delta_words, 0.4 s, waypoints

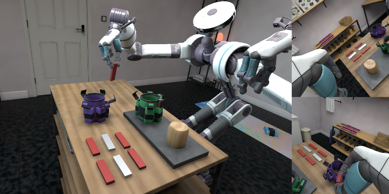R -134 225 911, 27 95 -17, -65 5 -76, 9, tips 22 37 153, 25 77 155, 9 56 79. L 327 160 522, 0 100 0, 94 0 33, 19, tips 22 -31 153, 22 -86 155, 8 -54 93. Camera 463, 4 39 92, 100 -10 0

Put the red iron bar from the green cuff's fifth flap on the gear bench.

R left 138 down 19 away 90 tipaway 13 cw 10 tipleft 13 close 9t504522493i503478492m500500500 L right 0 open 1t500500500i500500500m500500500
